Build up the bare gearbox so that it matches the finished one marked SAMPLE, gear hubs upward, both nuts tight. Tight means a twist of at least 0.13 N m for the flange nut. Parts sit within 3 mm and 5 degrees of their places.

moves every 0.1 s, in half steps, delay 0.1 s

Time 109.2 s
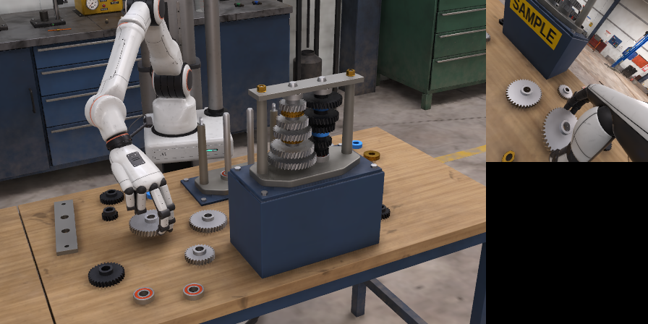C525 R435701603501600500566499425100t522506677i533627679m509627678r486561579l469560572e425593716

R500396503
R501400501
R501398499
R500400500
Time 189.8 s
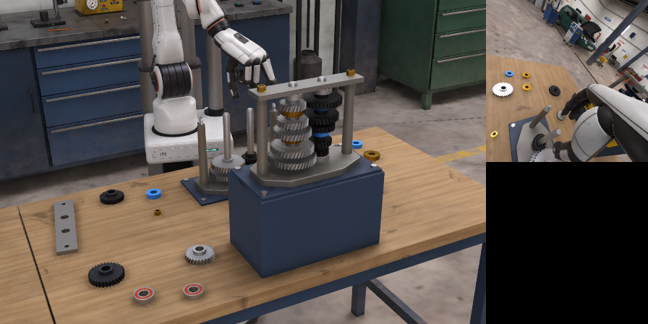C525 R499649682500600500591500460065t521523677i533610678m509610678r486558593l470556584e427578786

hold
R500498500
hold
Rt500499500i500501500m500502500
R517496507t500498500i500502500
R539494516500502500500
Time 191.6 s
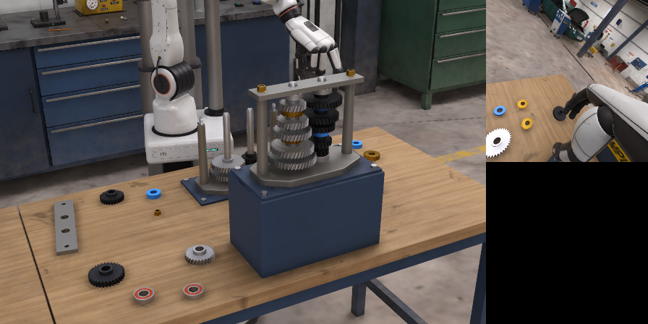C525 R551647702499600500581501442069t521522677i533611678m509611678r486558593l470556584e431576770

R577518531500510497500
R568534528500510497500
R551556521500510497500
R532572515500508497500
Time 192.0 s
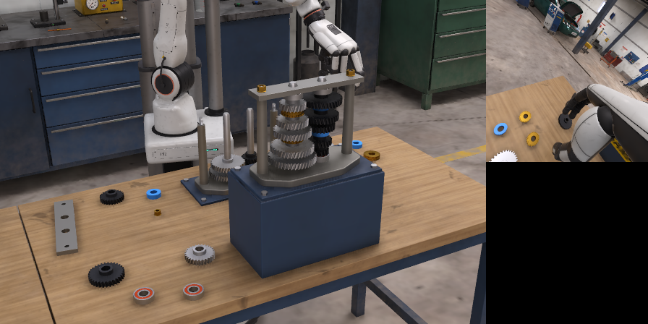C525 R567653708500600500576500435069t521522677i533611678m509611678r486558593l470556584e443576765

R515586508500506497500
R503590503499506499500
R497592500499506499500
R494590500
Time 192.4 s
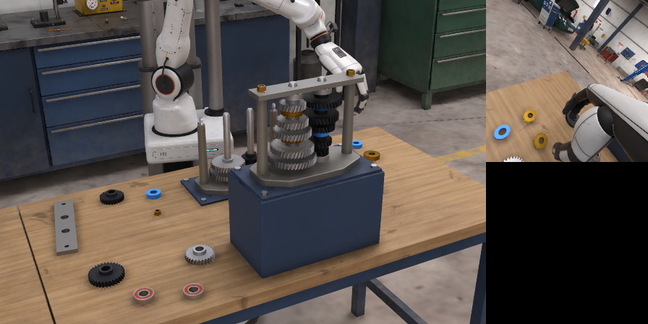C525 R571672710500600500573500431069t521521677i533611678m509612678r486558593l470556584e450577763

R494590500
R496590499
R497584500
R497574500
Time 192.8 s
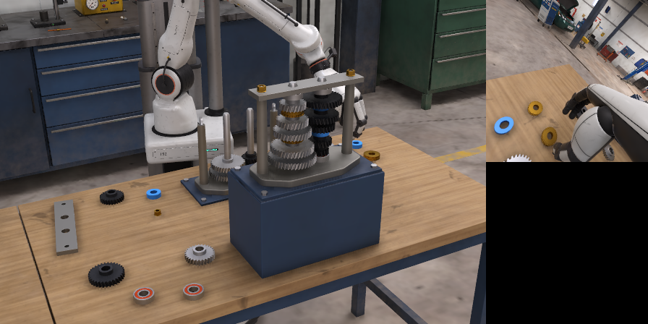C525 R571692710500600500572500431069t521521677i533611678m509612678r486558593l470556584e457579761

R497562500
R497552500
R497538500
R497528500
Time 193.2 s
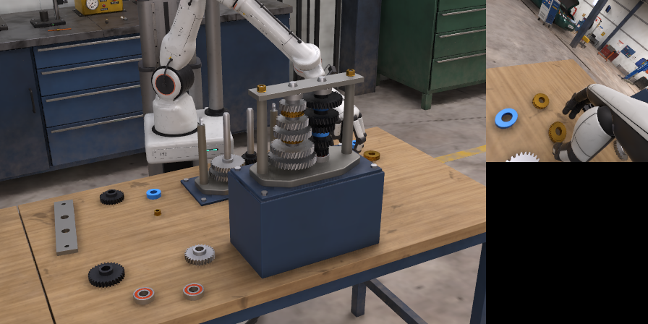C525 R571705710500600500572500431069t521521677i533611678m509612678r486558593l470556584e463581758

R497514500
hold
hold
hold
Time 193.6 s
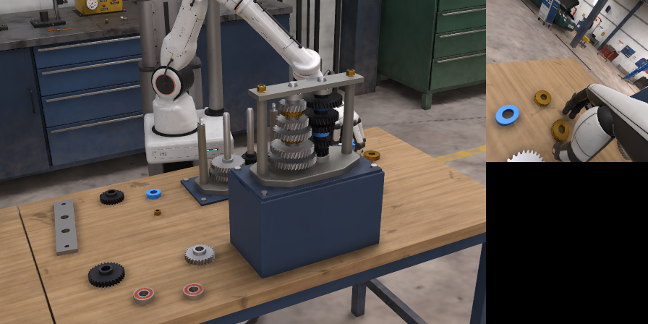C525 R571708710500600500572500431069t521521677i533611678m509612678r486558593l470556584e465582758

R499498499
hold
hold
R499498499
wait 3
R497502500
R499508499501500499500
R499510499
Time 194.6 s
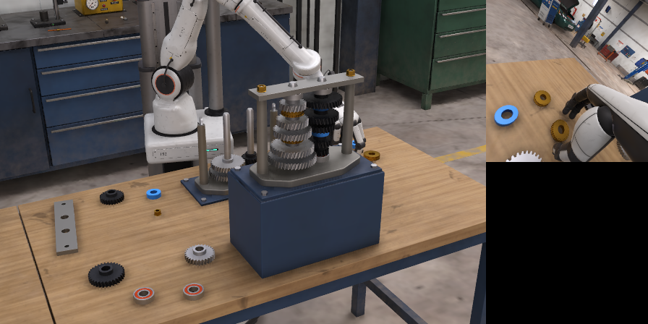C525 R571708710500600500572499431069t521521677i533611678m509612678r486558593l470556584e465582758

R497510500
R497508500
R497508500
R499506501
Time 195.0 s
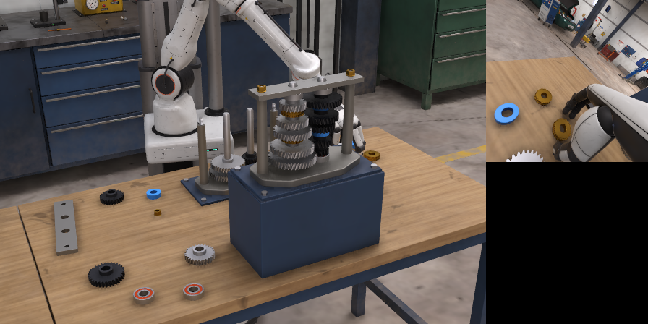C525 R571711710501600500572500431069t521521677i533611678m509612678r486558593l470556584e467583757

R499504501
R497502500
R497502500
R497502500
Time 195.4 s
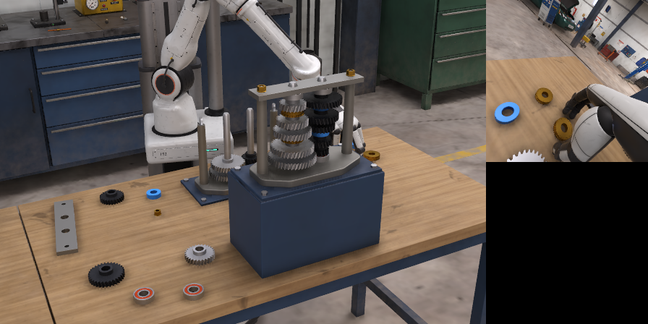C525 R571712710501600500572500431069t521521677i533611678m509612678r486558593l470556584e467583757

R500502500
R500504500
hold
R497502500
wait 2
R497500500t500505500i500495500m500496500
Rt500511500i500490500m500490500
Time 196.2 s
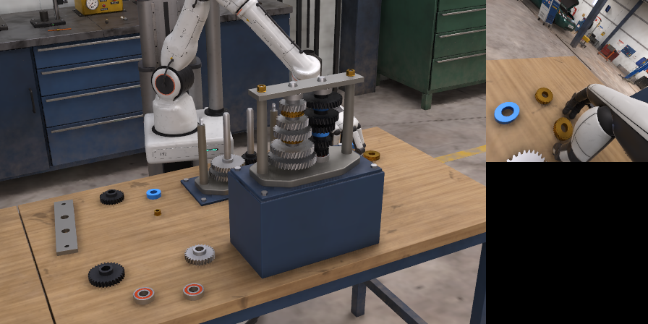C525 R571712710501600500572500431069t521521677i533611678m509611678r486558593l470556584e468583757

Rt500513500i500488500m500488500
Rt500512500i500487500m500488500
Rt500511500i500494500m500494500
Rt500500499i500498500m501500500
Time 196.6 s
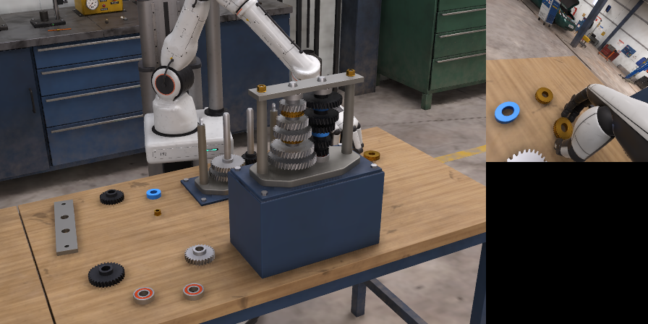C525 R571712710501600500572500431046t521531677i534599679m509599678r486558593l470556584e467583757

Rt501511497i499494498m500496498r500500499l500500499
Rt502525493i498487496m500489496r500500496l500500497
R497500500t504538489i498481495m499483494l501500496
Ri498481495r500500496l501501496
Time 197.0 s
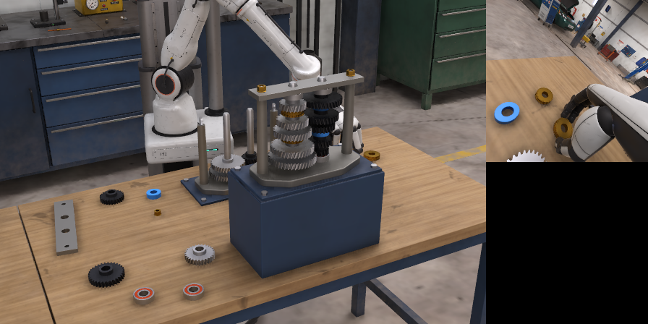C525 R571712710501600500572499431043t521533676i534598678m509597677r486558592l470556583e468583757

Ri498480495m499483494r500500496l501501496
R499498501r500500496l500501497
R499496501r500501496l500501497
R499492501t503536489r500501496l500501497
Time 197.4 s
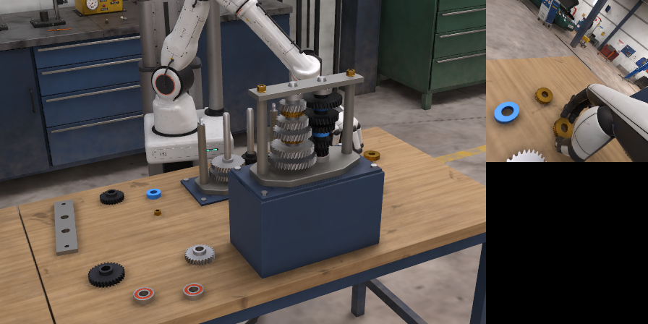C525 R571712710501600500572499431042t521534676i535597678m508597677r486557586l470557578e467583757

R500486500
R500480500r499501496l500501497
R499472501
R499460501
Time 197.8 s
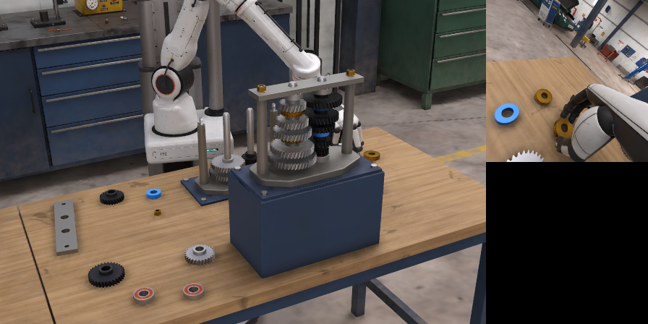C525 R571710710501600500572500431041t521534676i535597678m508597677r486558582l470558574e466583757

R499444501r500502499l500501499
R497430500
R500416500
R500410500
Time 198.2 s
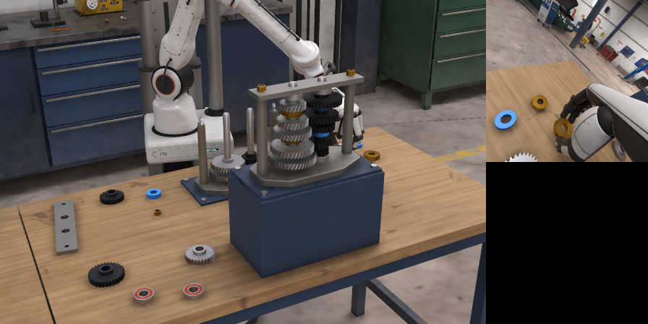C525 R571699710501600500572499431041t521534676i535597678m508597677r486560580l469559572e460580759

R499408501
R497408500t503535490r499501499
R500406500
R499406499
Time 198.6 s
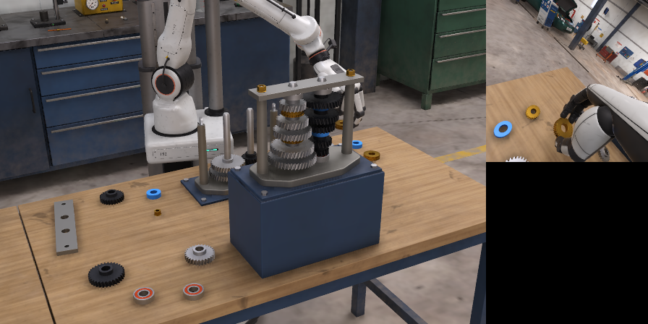C525 R571680710501600500572499431041t521534676i535596678m508597677r486561580l469559572e452578762

R499408499
R494410498501498501500
R483412493501496501500t503534490i496482495m501485495
R464420484500494500500
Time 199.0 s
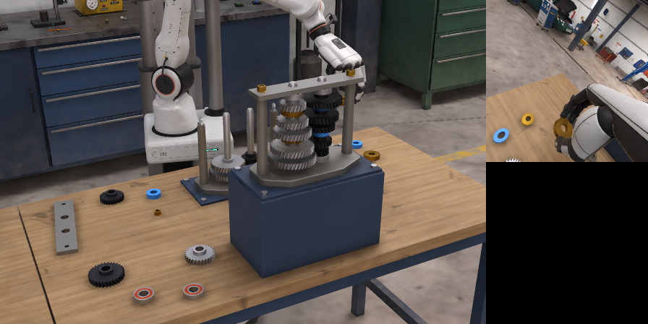C525 R570660710501600500572499431041t521534676i535596678m508596677r485561579l469560572e447577764

R442440475500492500500
R426462469501490501500
R419484465501490501500
R416494466500490500500
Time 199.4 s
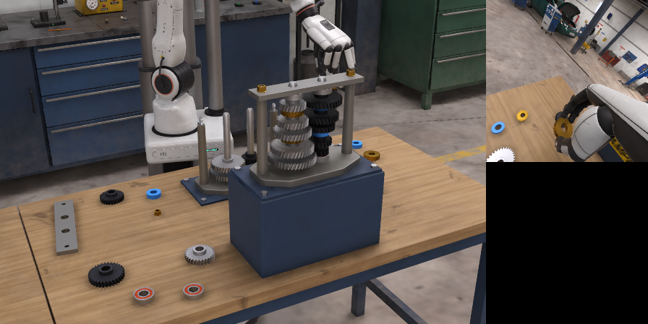C525 R559647705501600500576500436041t521534676i534597678m509597678r485561579l469560572e437576767

R413498466499490501500
R411498464499490501500
R414500467500490503500
R414498467500490503500
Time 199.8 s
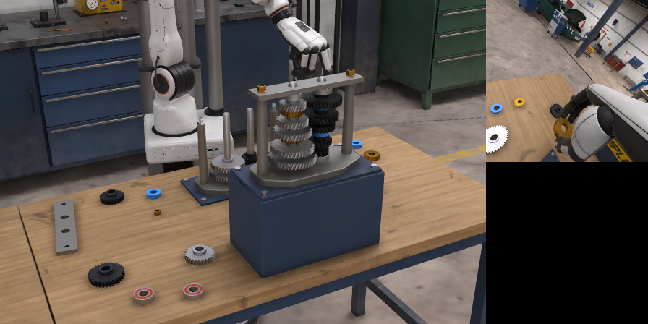C525 R541647697501600500581499442042t521534676i534597678m509597678r485561579l469560572e427576774

R416498466500490503500
R416498466500490503500
R416498466500490503500
R416496466500490503500
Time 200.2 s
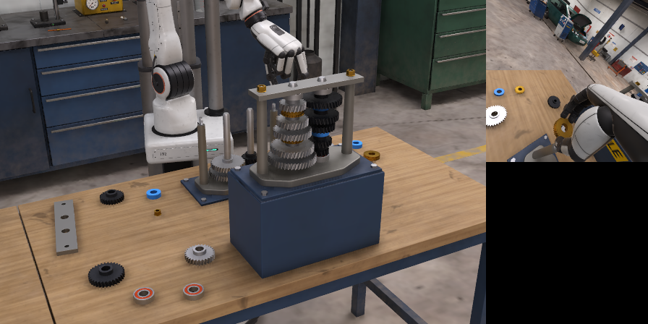C525 R522647690501600500586499449042t521534676i534597678m509597678r485561579l469560572e423577781

R414498464500490503500
R416500466500492503500
R414500464500492503500
R417502467500494503500
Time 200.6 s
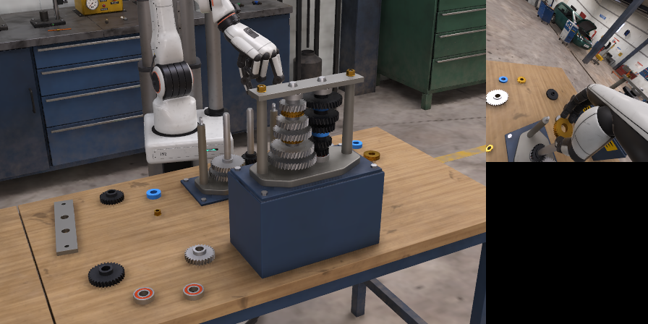C525 R504646683501600500590499455041t521534676i534597678m509597678r485561579l469560572e425578786

R424504468502494504500
R433508473
R445514478
R459520486
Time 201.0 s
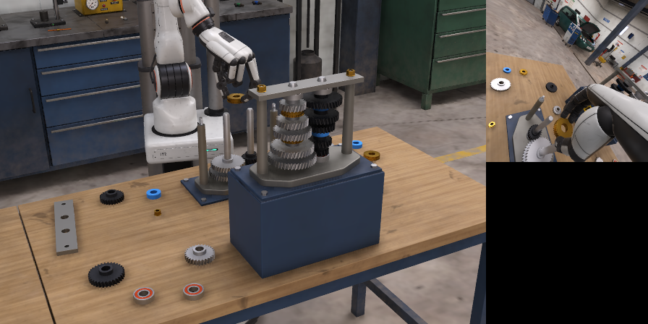C525 R488647676501600500591499460041t521534676i534597678m509597678r485561579l469560572e430577785

R478522491
R491518498
R497510500
R499502501500500500500
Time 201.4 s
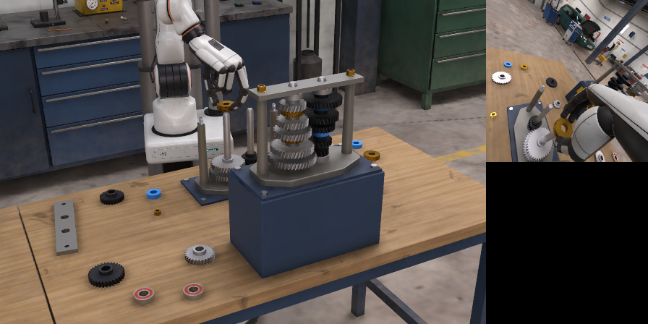C525 R482652674500600500591500459041t521534676i534597678m509597678r485561579l469560572e431577784

hold
hold
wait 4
R499500501
R499504499
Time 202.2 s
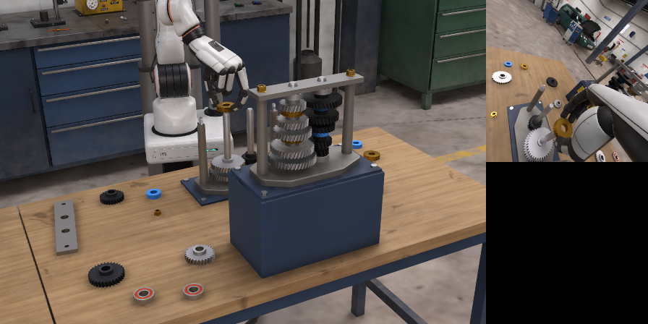C525 R482652674500600500591500459041t521534676i534597678m509597678r485561579l469560572e431577784

R497508497
R497510497
R499510499
R499508501
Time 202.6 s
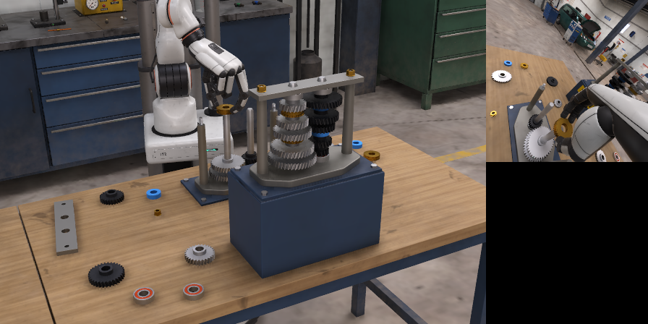C525 R482654673500600500591500459041t521534676i534597678m509597678r485561579l469560572e431577783

R499508501
R499508501
R500508500
R497508500
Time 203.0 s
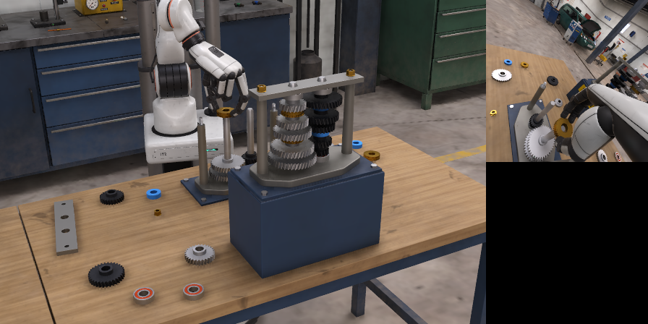C525 R482656673500600500591500459041t521534676i534597678m509597678r485561579l469560572e431577783

R497508500
R499506501
R499508501
R499508501
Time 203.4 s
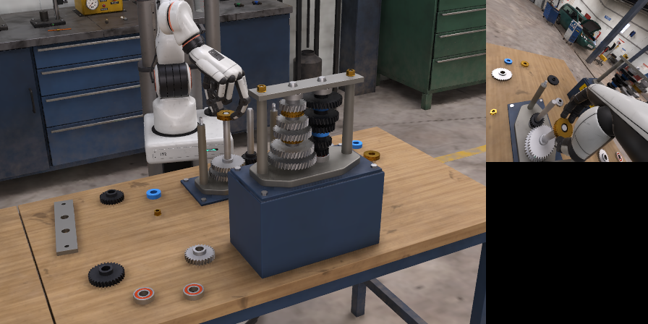C525 R482658673500600500591500459041t521534676i534597678m509597678r485561579l469560572e431577782

R499508499
R497508500
R499508501
R499508501t503533490m500484494
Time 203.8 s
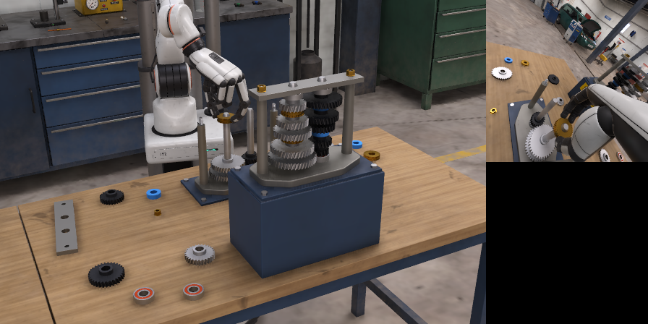C525 R482661673500600500591500459041t521534676i534597678m509597678r485561579l469560572e431577782

R497508500
R499508499
R499510501
R499510501
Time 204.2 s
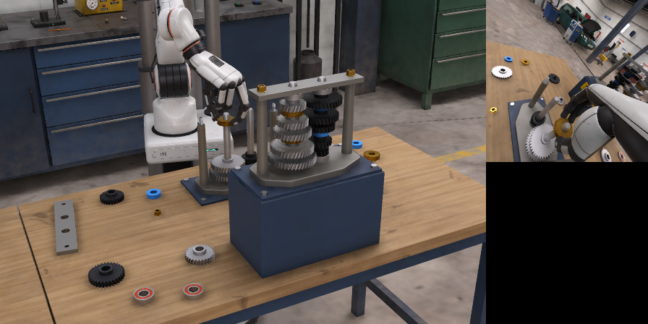C525 R482663673500600500591500459042t522534676i534597678m509597678r485561579l469560572e432576781

R499508501
R497508500
R499510499
R500510500
